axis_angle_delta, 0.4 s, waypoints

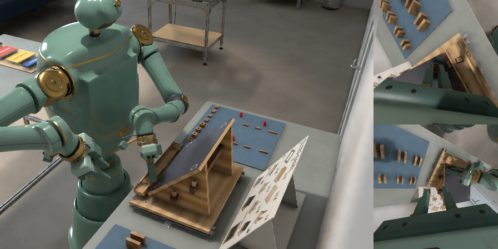R 394 -374 314, 20 52 -83, -67 69 27, 32. L 399 -158 126, 42 -34 -84, -60 59 -54, 12. Base. Camera 995 -966 1037, -41 71 -56, 86 52 2

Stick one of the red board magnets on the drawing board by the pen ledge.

right position: 0.0 0.0 0.0
left position: 0.3 0.0 -0.2; gripper: 0.9
base: 0.0 0.0 0.0
